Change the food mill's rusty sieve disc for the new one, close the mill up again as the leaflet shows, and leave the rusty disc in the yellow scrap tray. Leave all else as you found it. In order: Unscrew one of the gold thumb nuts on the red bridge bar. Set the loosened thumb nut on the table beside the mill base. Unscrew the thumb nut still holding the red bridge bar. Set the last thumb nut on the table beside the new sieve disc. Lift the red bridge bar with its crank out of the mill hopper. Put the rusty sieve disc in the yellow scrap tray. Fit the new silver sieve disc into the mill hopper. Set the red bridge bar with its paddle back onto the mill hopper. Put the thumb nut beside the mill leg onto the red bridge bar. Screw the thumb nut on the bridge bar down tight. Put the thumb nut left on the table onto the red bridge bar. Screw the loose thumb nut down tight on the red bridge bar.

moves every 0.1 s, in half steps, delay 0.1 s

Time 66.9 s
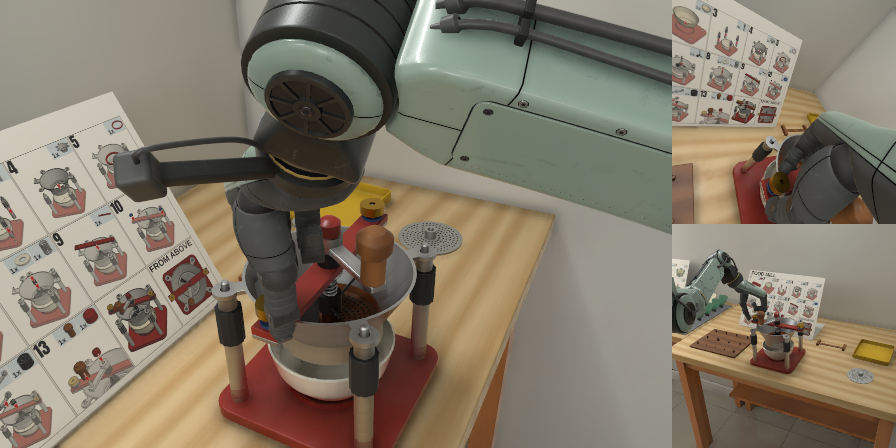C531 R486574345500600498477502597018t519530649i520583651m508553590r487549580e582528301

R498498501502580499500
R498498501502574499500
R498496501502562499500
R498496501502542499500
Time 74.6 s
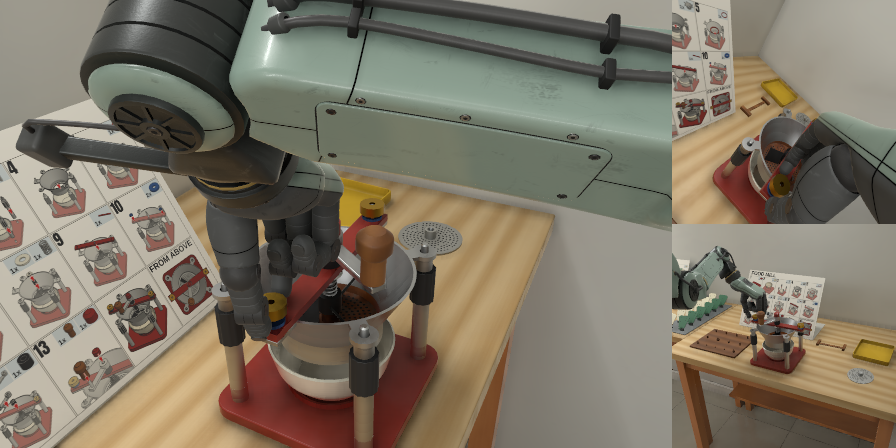C531 R485574346499600499531501595019t519530649i520583650m508552589r487548580e566517302

hold
R503498500
hold
Rt500501500
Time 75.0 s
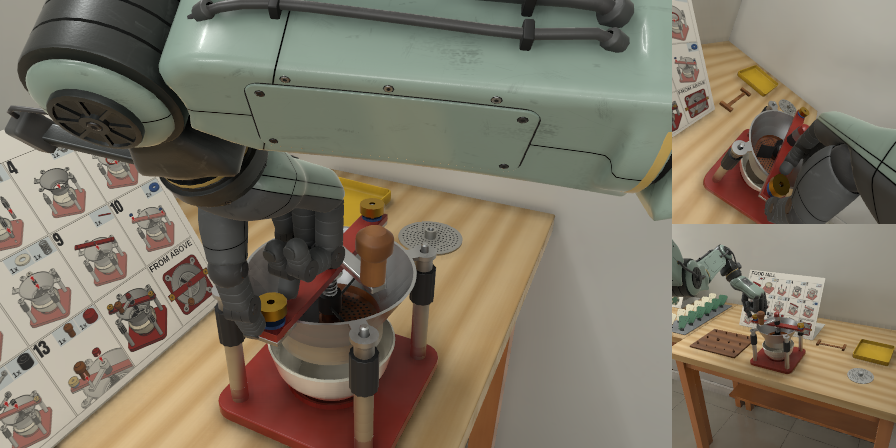C531 R485574346499600499546501589019t519530649i520583650m508552589r487548580e560513303

Rt500504500i500497500
R497502500t500505500i500496500
R497502500500498500500
R500500500t500504500i501496500
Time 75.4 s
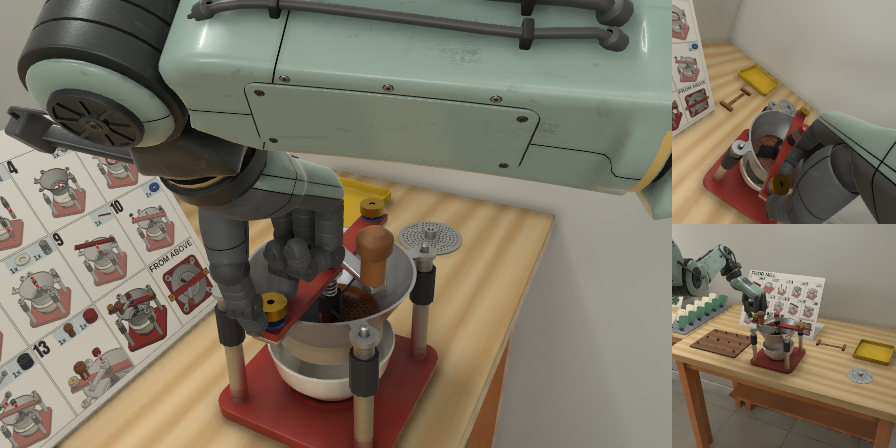C531 R485574346500600499545501589013t520534649i520580650m508553590r487548580e560513303

R502498499500496500500t500504500i501496500
R502498499500492500500t500499500i500496500
R500500500500478500500t500504499i500496499m500500499r500500499
R500500500500462500500t501510497i501491497m500500496r500500497
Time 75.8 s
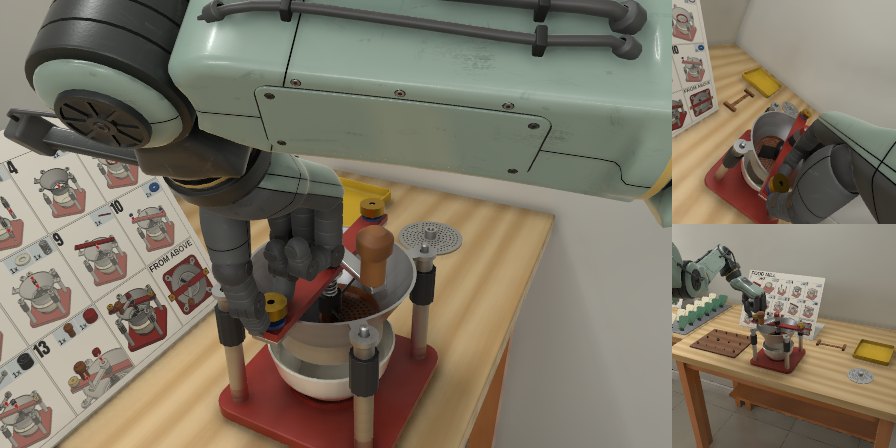C531 R485574346500600499540501592012t520534649i521578650m508553590r487548580e561514303

R502500499500446500500t501516496i502486496r500500496
R502500499500430500500t501514496m500500496
R501498502500424503500i502486496m500500496r500500496
R501498502500426503500t500513496m500500496
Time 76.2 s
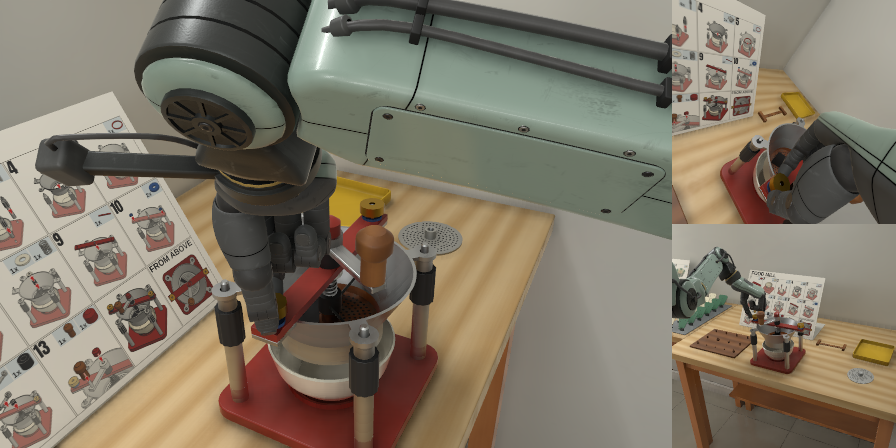C531 R485574345501600499495501600008t521538648i521577650m508553585r487548576e573523301

R500498500501428502500m500500496r500500497
R500500500500430503500m500500496r500501497
R500500500498432501500
R500498500498436501500m500500497r500501497
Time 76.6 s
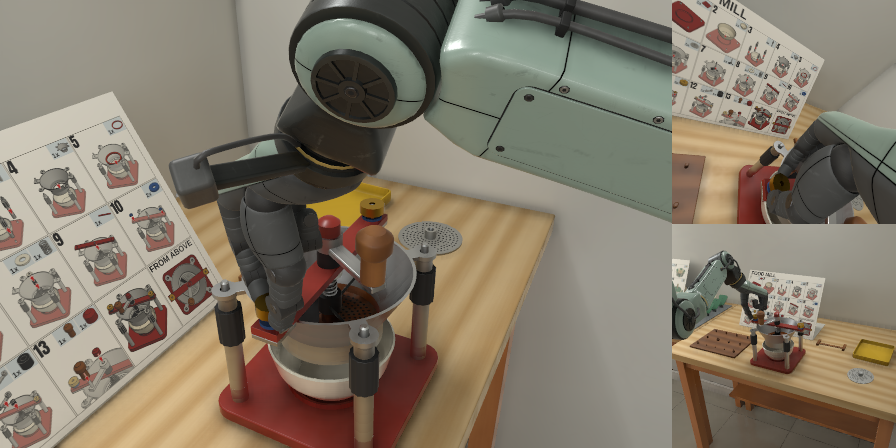C531 R486574346501600499444501583008t521538648i521577650m508553580r487549571e587530302

R500500500498438501500m500501497r500501497
R500500500498438501500
R500498500498440501500
R500498500498440501500t499513496m500500499r500502499
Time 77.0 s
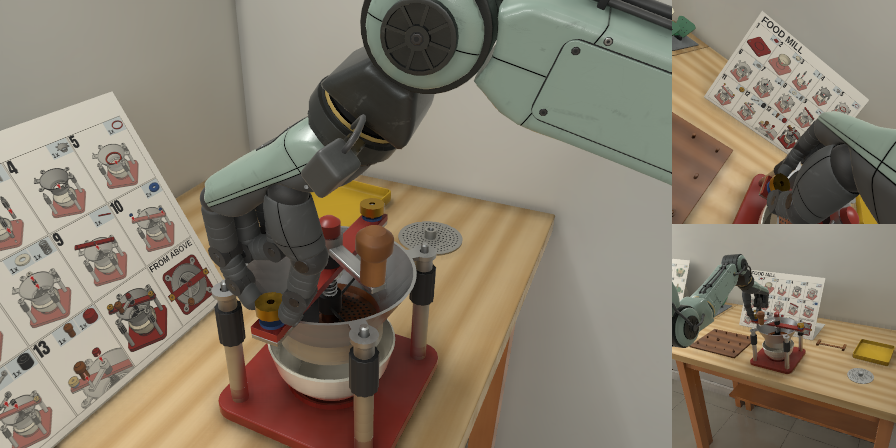C531 R486574346501600500412501547008t520538648i521577650m508554577r487550568e593532305

R500498500498438501500
R500498500498438501500
R500498500498438501500
R500498500500436500500
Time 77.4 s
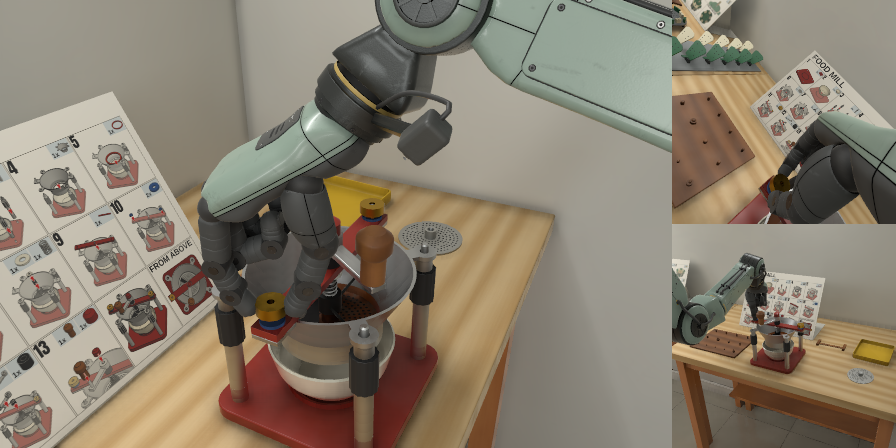C531 R486574346501600500400501502008t519538648i521577650m508554576r487552567e592531310

R500498500499432498500
R502498499499430498500
R502498499500426500500
R500500500499424498500
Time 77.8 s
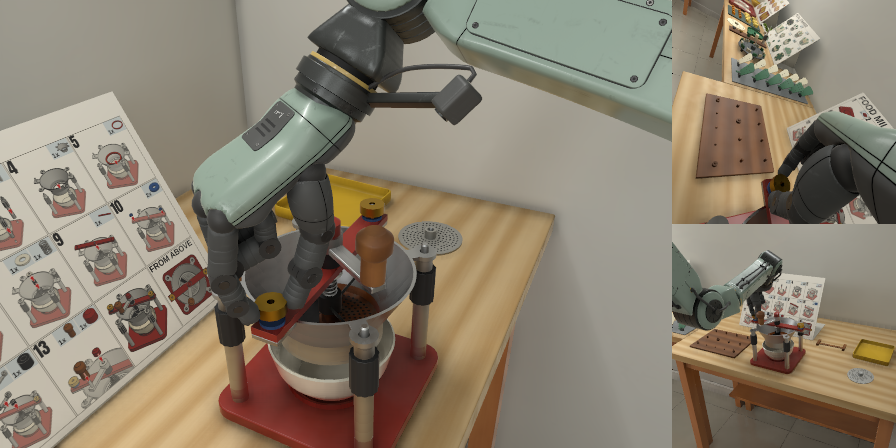C531 R485574346501600501413501451008t519538648i521576650m508554576r487552567e584525319

R500498500499428498500
R502498499500440500500
R502498499500458500500t502513497
R502494499499478498500
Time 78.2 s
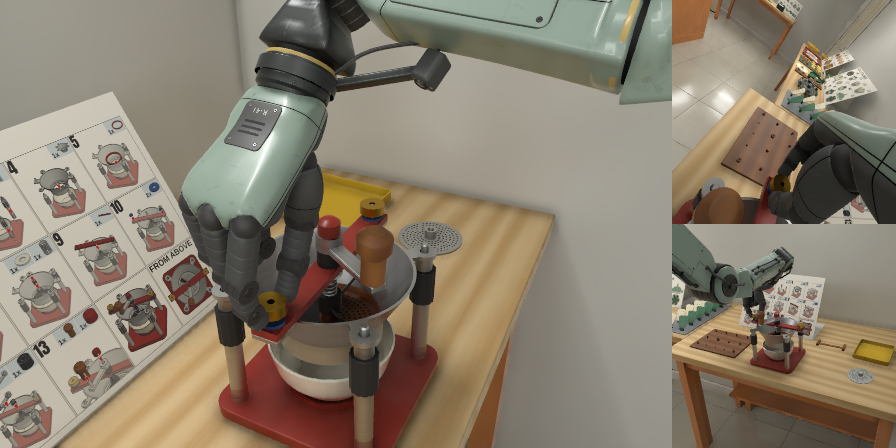C531 R485574346500600501447501415009t518537648i521576650m508554576r487552567e571514328

R500490500
R500488500
R500490500
hold
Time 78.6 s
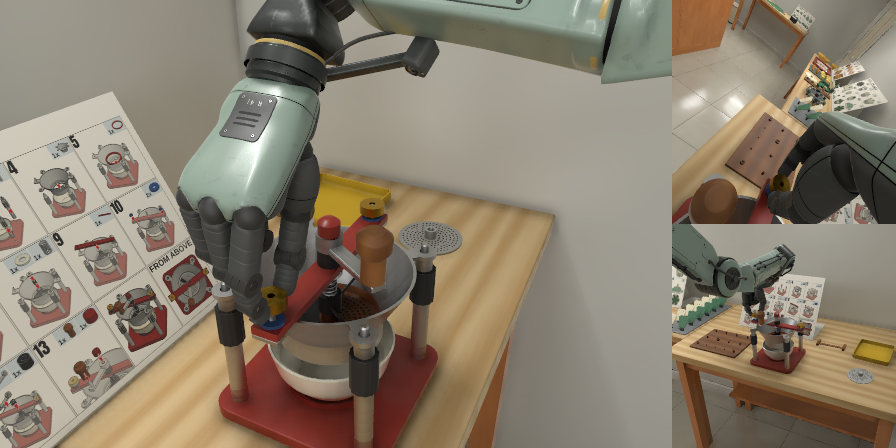C531 R485572346501600500453501412009t519537648i521576650m508554576r487552567e568510330

hold
R501474502500502500500
R505450506500506500500t502512497i502488497
R517448520500520500500t502511497i502489497
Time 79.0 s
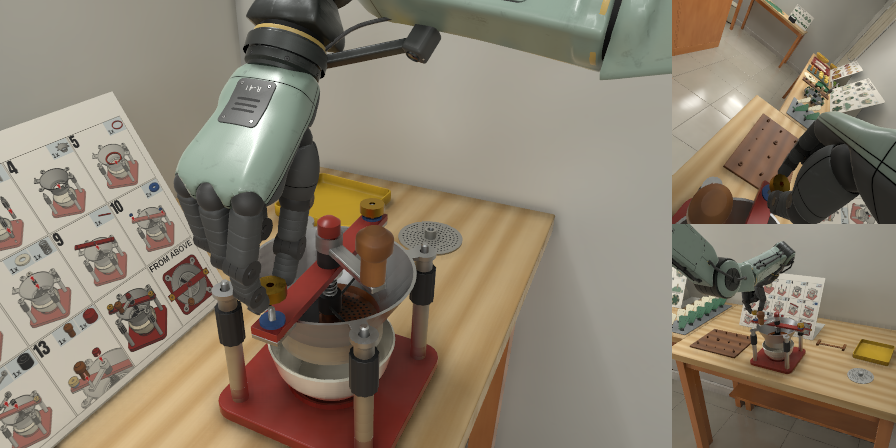C531 R485568347500600500452501413009t519537648i521576650m508554576r487552567e568511330

R533458532500536500500t501510497i501490497
R545466543500548500500
R552470551499558498500t500509497i501490497
R556478555499564498500t500509498i501491498
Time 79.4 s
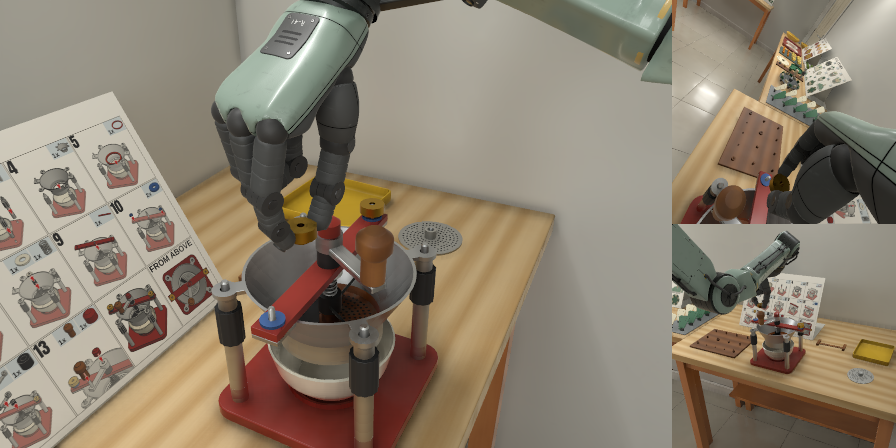C531 R493558354500600501428501431009t520537648i521576650m508554576r487552567e577518329

R557488557500566500500
R557500557500568500500
R554508556500566500500
R552514558502566499500
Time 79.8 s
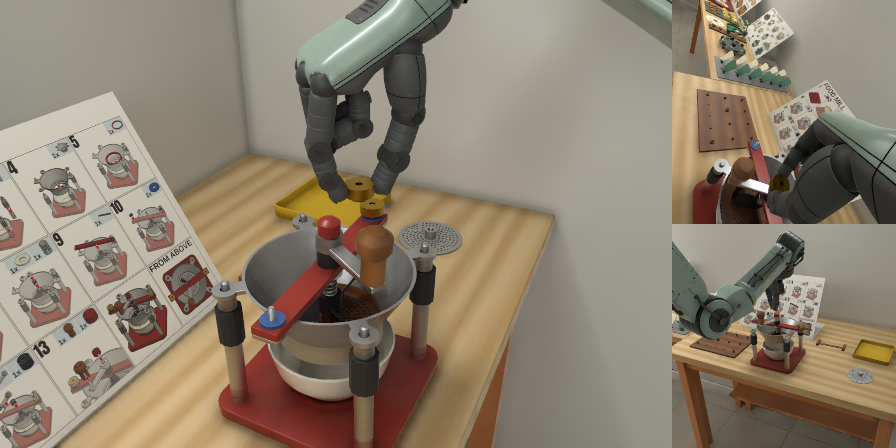C531 R506557367500600499403500475009t520537648i521577650m508554576r487552567e592527325

R551520559502566499500
R552522558502566499500
R555522558502566499500
R557522557502566499500
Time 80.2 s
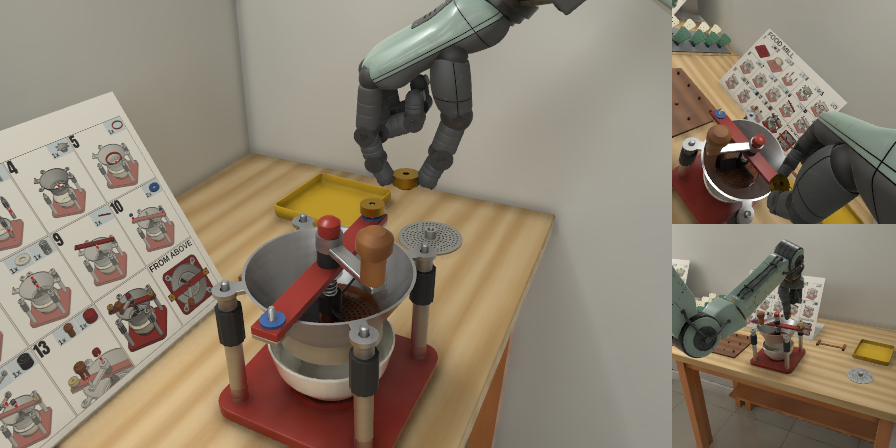C531 R517560379500600499403501525009t520537648i521577650m508554576r487552567e602532319

R557520557502566499500
R549534550502558499500
R534556539502544499500
R521576524503528497500
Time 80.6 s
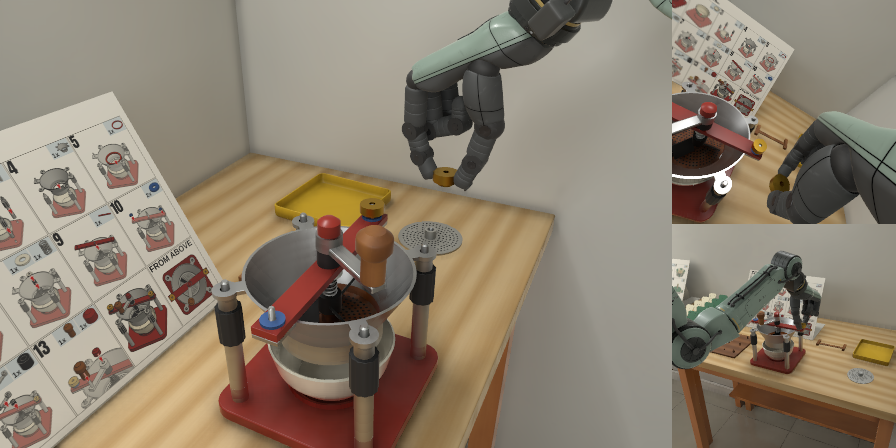C531 R529567391500600498425501566009t520537648i521577650m508554576r487552567e608535314

R509586511503512497500
R501590502
R500592500
R500594500
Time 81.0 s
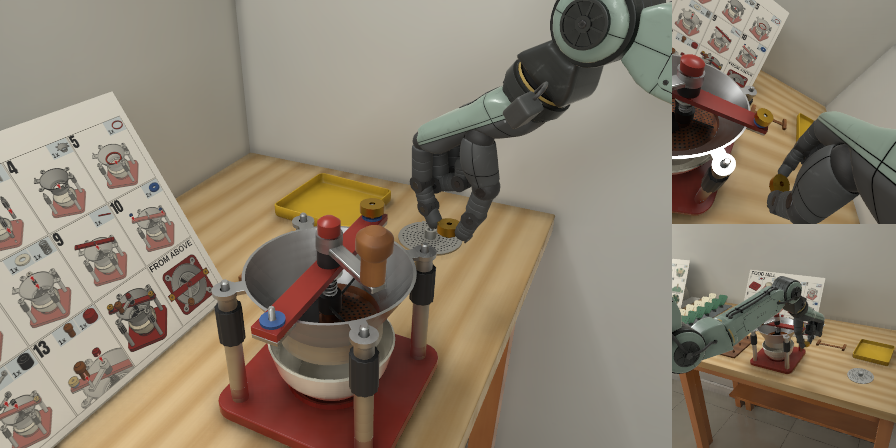C531 R530585393501600499431502572009t520537648i521577650m508554576r487552567e611536311

R500594500
R500590497
R500586494
R500576494
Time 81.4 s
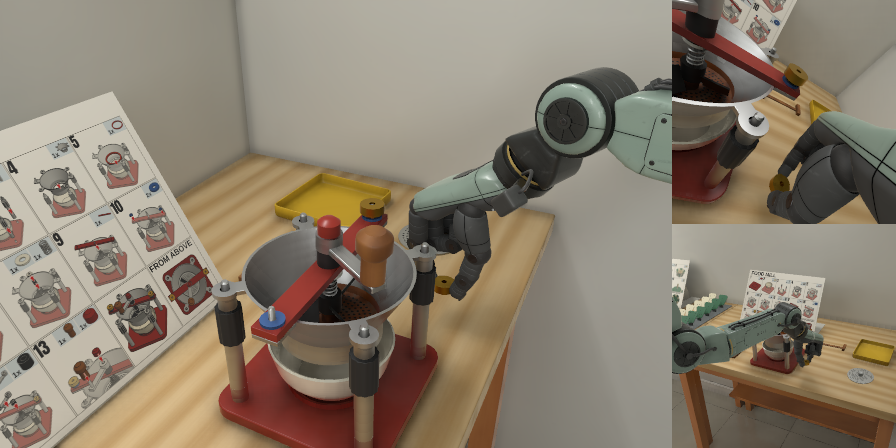C531 R531605393501600499431502572009t520537648i521577650m508554576r487552567e611536311

R500560497
R499538498
R499516498
hold
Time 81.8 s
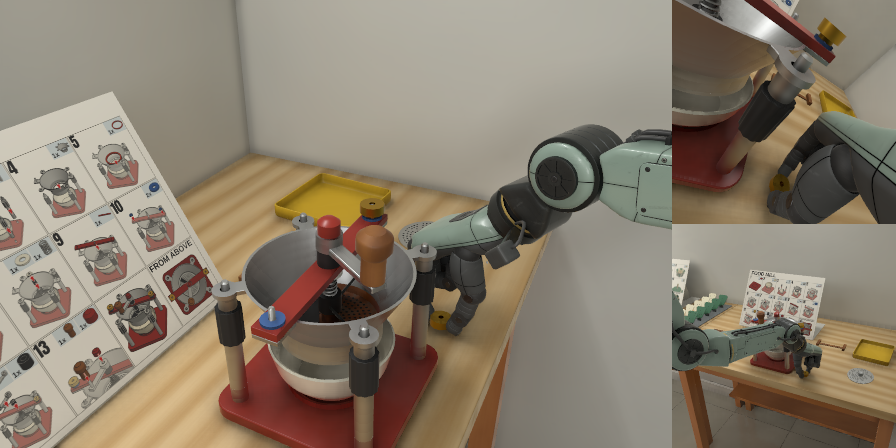C531 R530616393501600499431501572009t520537648i521577650m508554576r487552567e610536313

hold
hold
hold
R500504500
hold
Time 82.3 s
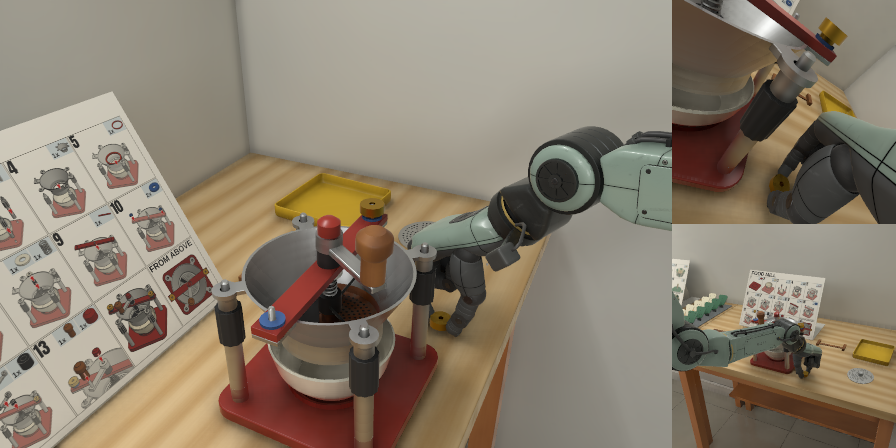C531 R530616393501600499431501572009t520537648i521577650m508554576r487552567e610536313

hold
Rt500506498i501493498
Rt500502499i500498499
Rt500499500i500501500
R503500500
R503480500i500501500
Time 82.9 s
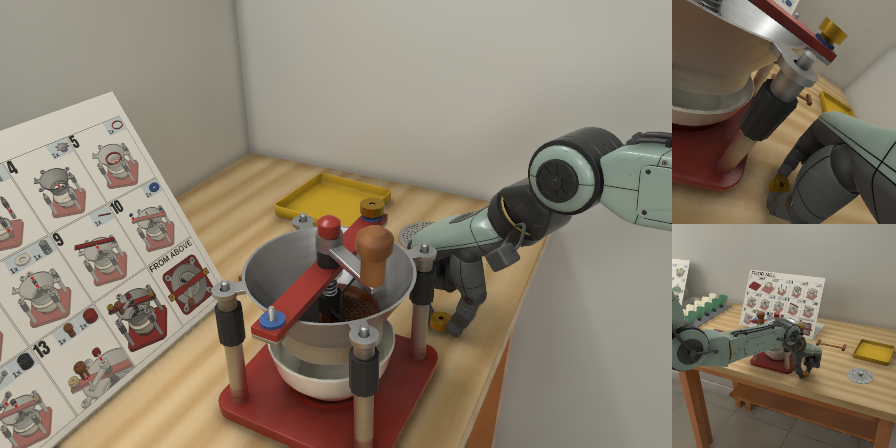C531 R530617393501600499431501572010t520536648i521577649m508554576r487552567e610536313

R498454501t500499500i500501500
R496434501500506500500t500497500i499503500
R493424498500512500500t500493500i499507500m500499506r500498505
R487416498500526500500t500490500i499509500m500499507r500499506
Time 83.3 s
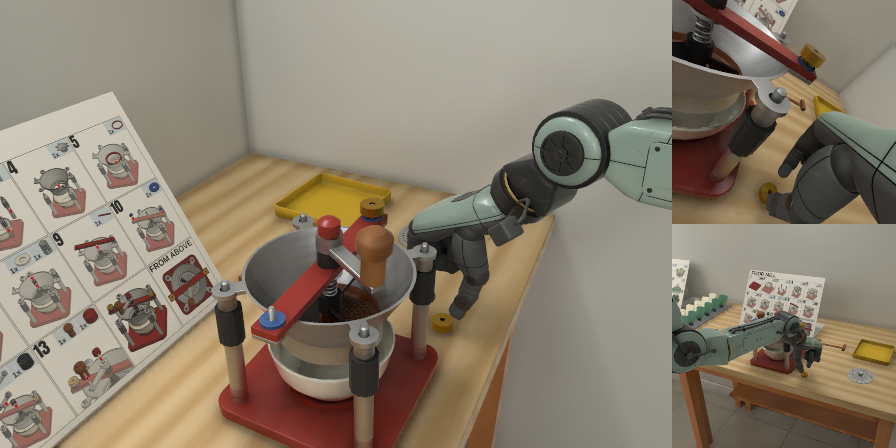C531 R530608393500600499432501573013t520534649i520579650m508554576r487552567e611536311

R480410499499540498500m500500507r500499506
R475404498499548498500t500496500m500500507r500499506
R470400499499552498500m499500507r500498505
R467416499499556498500m500499504r500498505
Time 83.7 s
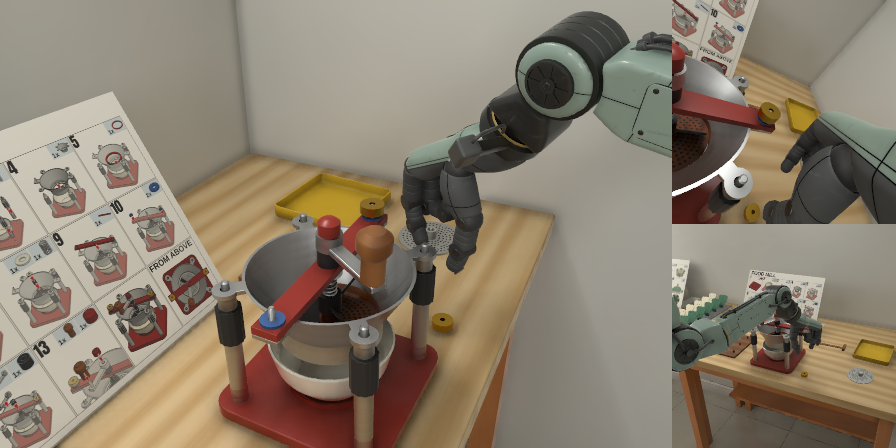C531 R527588392500600499454501589026t519525649i519587650m508553584r487550575e608536310

R467438499499562498500m500500502
R469458498500564497500m500500501
R468470496500564497500
R466480495500564497500
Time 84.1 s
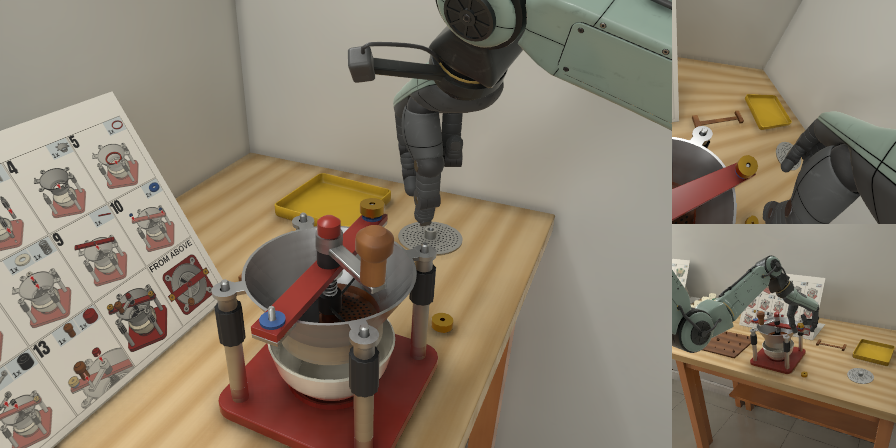C531 R520573392499600499498501600026t519525649i520588650m508552589r487548580e595532314

R466486495499564498500
R466488495499564498500
R468488496500564497500
R473488497502556499500
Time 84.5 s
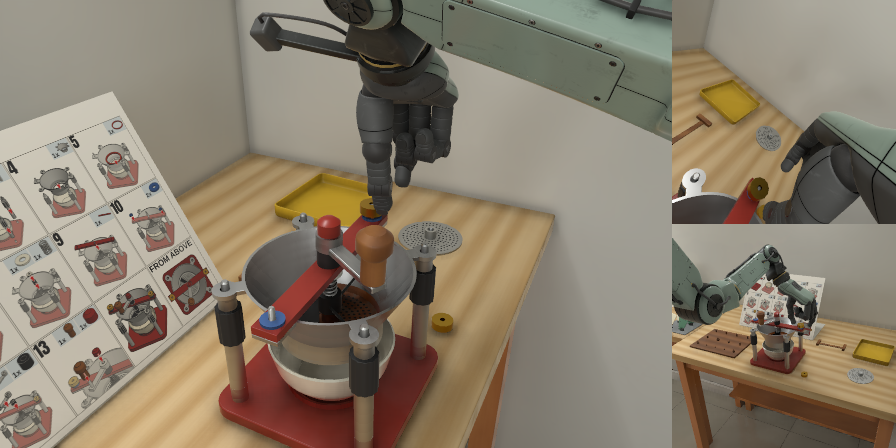C531 R513570390499600499546501589026t519525649i520588650m508552589r487548580e578522320

R477490498500546500500
R487492498499530498500
hold
hold
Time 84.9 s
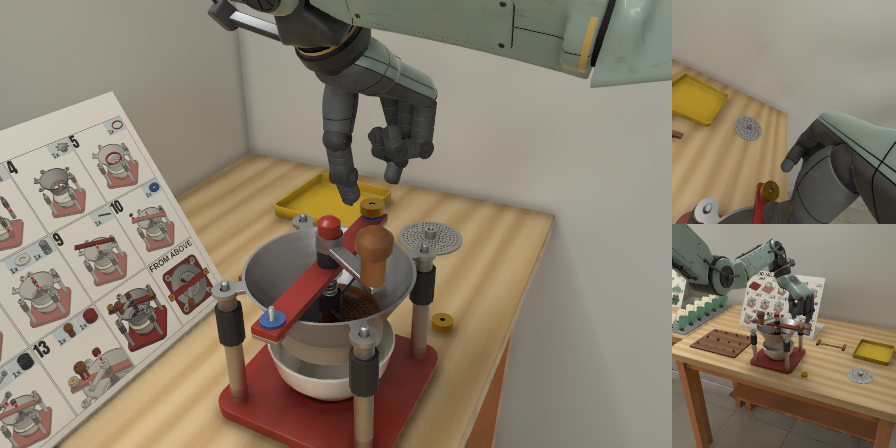C531 R508568390500600500574500567026t519525649i520588650m508552589r487548580e564509326

R500500500
Rt500501500
R498514501t500504500i500496500
R498530501t500505500
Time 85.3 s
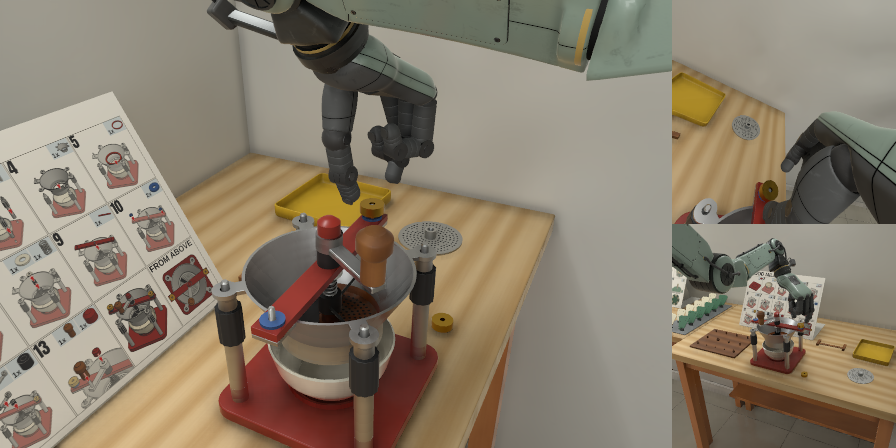C531 R508568390500600500574500567026t519525649i520588650m508552589r487548580e564509326

R500534500i500496500
R500528500
R499516498t500499500i499500500
R499506498t500499500i500499500
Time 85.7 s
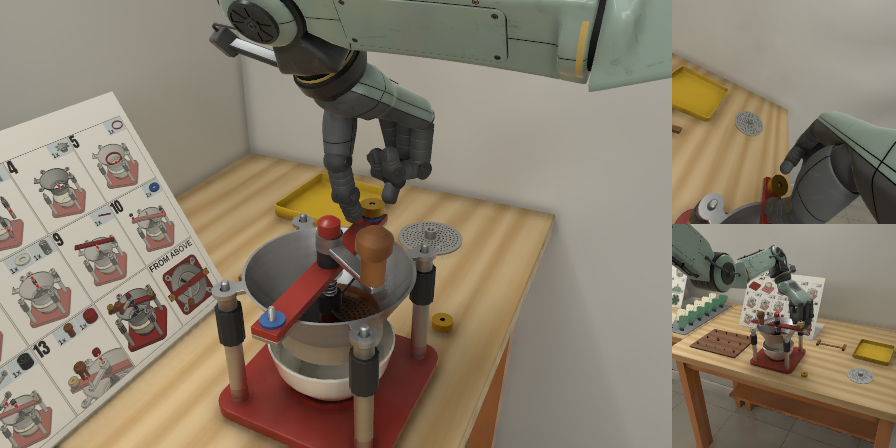C531 R508574390500600499574500567019t520530649i520584650m508552589r487548580e563508326

Rt500504499i500496499m500500499r500500499
Rt500501500i500498500m500500501r500501500
Rt500503500i500497500m500501500
Rt500505499i500495499m500500497r500501497
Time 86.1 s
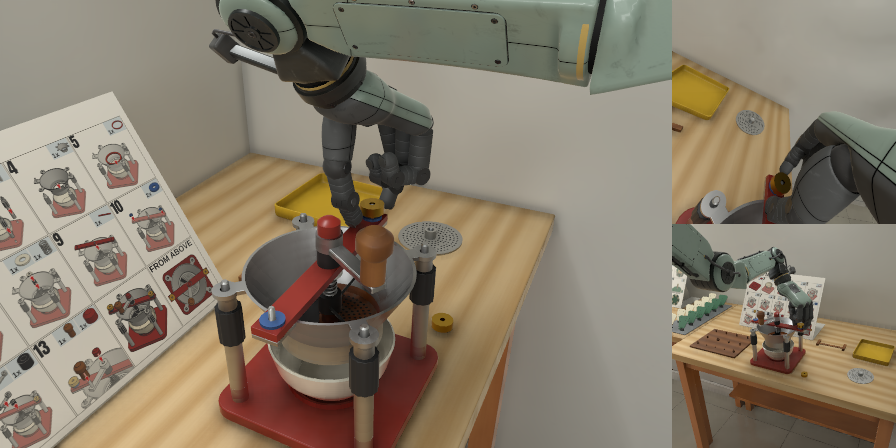C531 R507575390500600499574500567017t520531648i520582650m508552589r487549579e563508326

R501498502t500499500i500501500m500500501r500499500
Rr500499501
Rm500500502
Ri500501500
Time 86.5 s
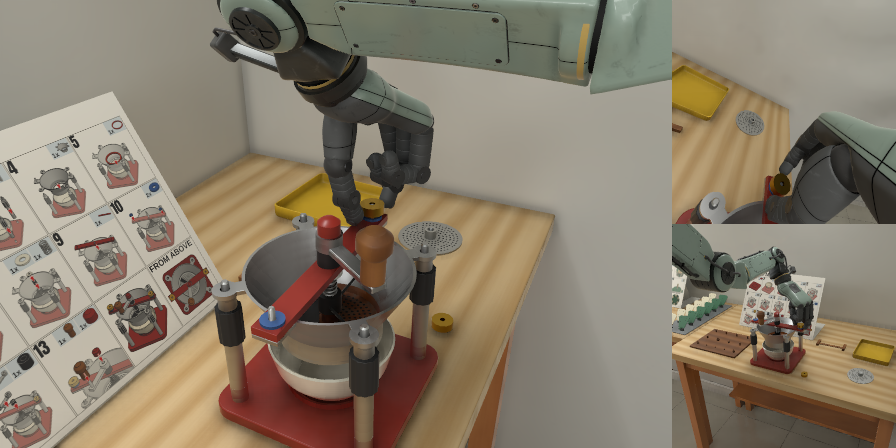C531 R508575390500600499574500567018t520531648i520583650m508552590r487548580e563508326

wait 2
R500498500t500502500i500499500
Rt500504500i500497500
R501500502500498500500
R501500502t500504500i500497500
R500500500500496500500t500503500i500497500
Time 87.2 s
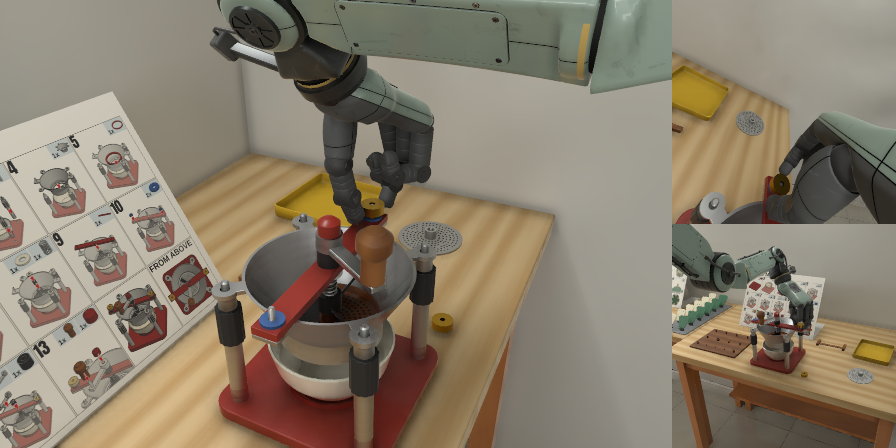C531 R508575390500600499574500568014t520533648i520581650m508552589r487548580e563509326

R500500500500490500500t500503500i500497500
R502500499500476500500t500503500i500497500
R502500499498460501500t499498500i500496500
R500500500500442503500t500502500i500498500
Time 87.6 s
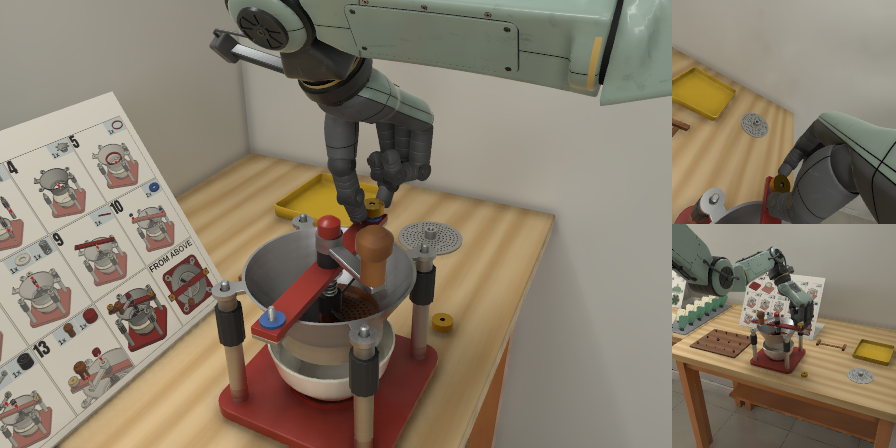C531 R508575390500600499567500575010t520536649i520578650m508552589r487548580e566512325

R501500502501430502500t500508498i501492498m500500497r500501497
R500500500501426502500t501515496i502487496m500499496r500500496
R500502500501424502500t500515496i502487496
R501500502501426502500t500515496i502486496m500500496r500500497
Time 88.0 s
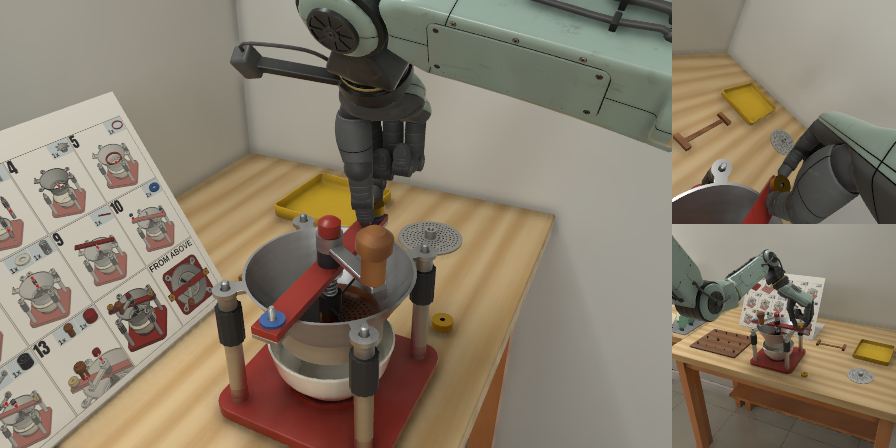C531 R508575390500600499523501597009t521536648i521576650m508552587r487549577e580524319

R501500502501430502500m500500496r500500497
R501500502500432500500m500500496r500500497
R501500502498434501500m500500496r500501497
R501500502500436503500m500500496r500501497
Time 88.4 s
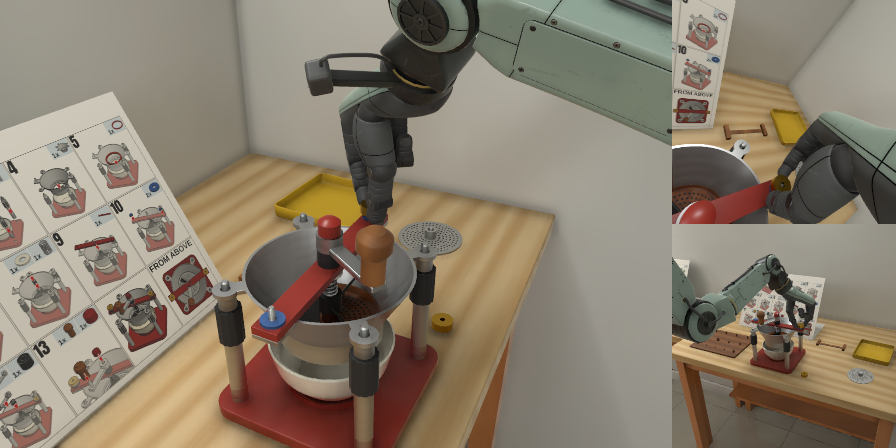C531 R508575390501600499468501595008t521537649i521576650m508552582r487548573e592530316

R501500502500438503500
R503500503498440501500m500501497r500501497
R501500504498440501500
R500500503498438501500
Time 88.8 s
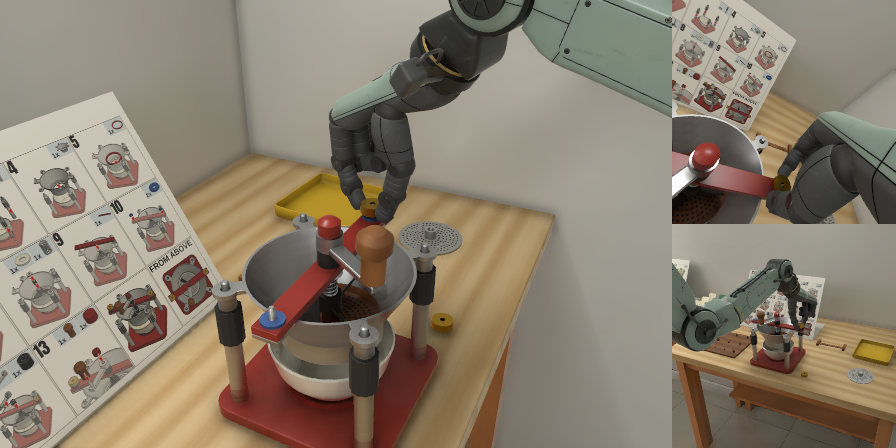C531 R508575390501600500428501569008t521537649i521576650m508552578r487550570e597531318

R500500503498438501500t499515495m500501499r500501498
R500500503498438501500
R500500503498436501500
R500500503498434501500
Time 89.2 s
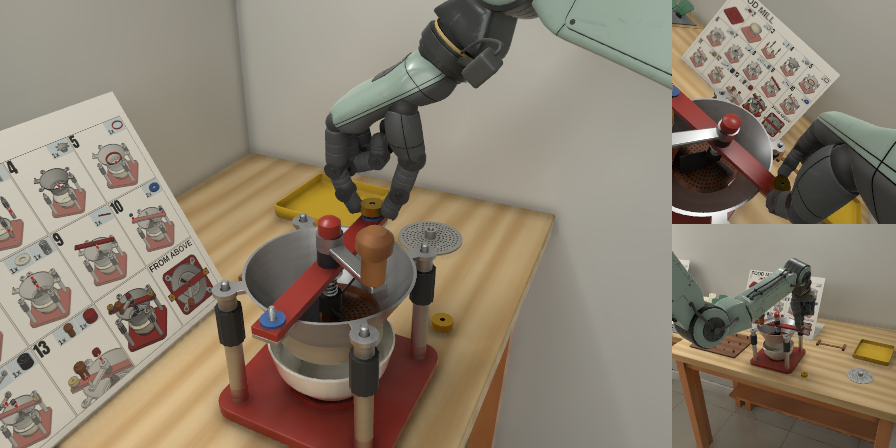C531 R508575390501600500404501529009t521537648i521576650m508553576r487551567e597529325

R500500503497430500500
R498500501497428500500
R497500503497428500500
R497498503497430500500
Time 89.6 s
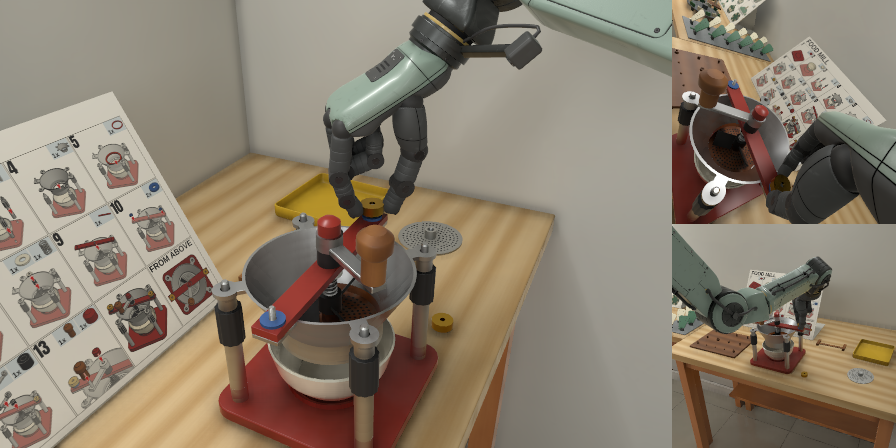C531 R508575391501600501403501476009t521537648i521576650m508554576r487551567e591522336

R498498501497438500500
R498498501499446498500
R497498500499452498500
R497500500499458498500t498515496r500501500
